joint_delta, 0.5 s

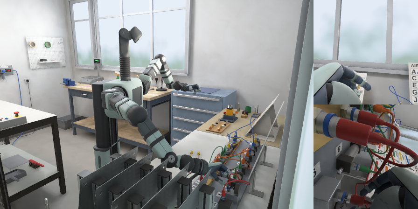R joints 92 41 21 57 -42 -3 -116, 692 -356 88, 81 -18 -55, 33 92 19, 12, tips 12 22 105, 13 57 106, 5 37 62, -8 33 56. L joints 166 47 -56 118 -76 -1 -23, 447 381 319, 55 -72 -41, -81 -37 -45, 16, tips 13 -19 104, 13 -59 105, 6 -37 62, -8 -34 55. Torso joints 789. Base. Camera 669 -1214 632, -31 92 -25, 95 32 -1

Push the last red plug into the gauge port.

R499500500500500500500488t500508500i501491500m500500500r500500500 L500500500500500500500501t500500500i500500500m500500500r500500500 B500500500
